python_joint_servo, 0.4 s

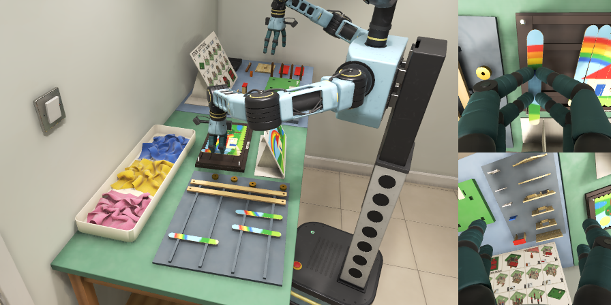R joints 91 48 -66 91 -89 115 134, 496 -253 320, 0 0 -100, 0 100 0, 112, tips 19 -66 131, 19 66 131, -19 66 131, -19 -66 131. L joints 85 58 -101 98 -95 76 -30, 479 280 77, -1 0 -100, 33 -95 -1, 1, tips 19 9 130, 19 -8 130, -19 -9 130, -19 9 130. Torso joints 708. Base. Camera -69 1231 798, 39 -74 -56, -88 -48 2
right.servo_j([1.593, 0.831, -1.145, 1.584, -1.551, 2.013, 2.331])
right.gripper.move(0.112)
right.move_thumb(0.019, -0.066, 0.131)
right.move_index(0.019, 0.066, 0.131)
right.move_middle(-0.019, 0.066, 0.131)
right.move_ring(-0.019, -0.066, 0.131)
left.servo_j([1.490, 1.008, -1.764, 1.717, -1.652, 1.326, -0.516])
left.gripper.move(0.001)
left.move_thumb(0.019, 0.009, 0.130)
left.move_index(0.019, -0.008, 0.130)
left.move_middle(-0.019, -0.009, 0.130)
left.move_ring(-0.019, 0.009, 0.130)
torso.move(0.708)
base.move(0.000, 0.000, 0.000)

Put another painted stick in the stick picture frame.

right.servo_j([1.592, 0.832, -1.144, 1.585, -1.549, 2.013, 2.332])
left.servo_j([1.477, 0.861, -1.744, 1.574, -1.640, 1.325, -0.503])
left.gripper.move(0.000)
left.move_thumb(0.019, -0.001, 0.125)
left.move_index(0.019, 0.007, 0.122)
left.move_middle(-0.019, 0.005, 0.123)
left.move_ring(-0.019, -0.006, 0.123)
